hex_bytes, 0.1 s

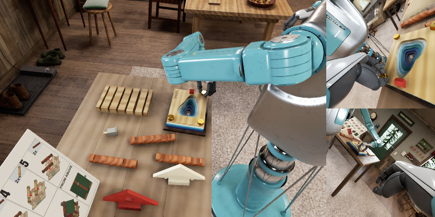R 628 545 1051, -34 94 -4, -93 -34 -11, 12, tips 16 33 125, 21 60 126, 4 60 125. L 186 679 760, 0 100 0, -64 0 77, 14, tips 20 -33 124, 23 -62 125, 7 -63 124. Base. Camera 748, 0 72 69, 100 -1 0

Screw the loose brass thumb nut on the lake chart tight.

800800800800800800E218008008008008008008008008008088007FF7F080E834FEF800800800800800800800800800800800800
